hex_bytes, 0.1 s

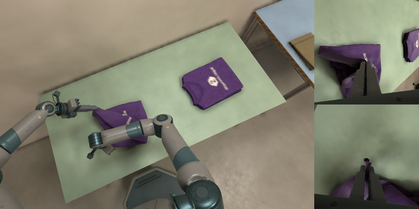R -329 1183 140, 0 100 0, -74 0 67, 8. L -398 1025 341, 59 76 27, 70 -65 31, 3. Base. Camera 1234, -3 94 33, 100 3 0

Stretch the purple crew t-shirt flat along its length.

7E57EB7697FB802770F0D7F781978F800800800FFB800800800
